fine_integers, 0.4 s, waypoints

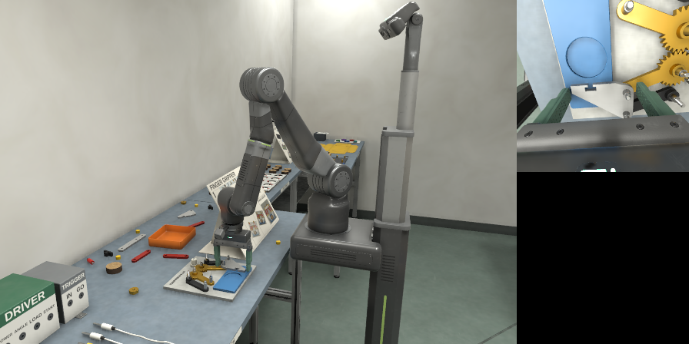R 330 243 35, 0 0 -100, 100 1 0, 97. Base. Camera -126 1334 644, 31 -92 -24, -95 -32 0
33047,24298,3542,-22060,-22347,42,9731,0,0,0

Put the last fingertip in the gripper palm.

37169,25756,10786,-23959,-20301,-21,11000,-7,-6,-1
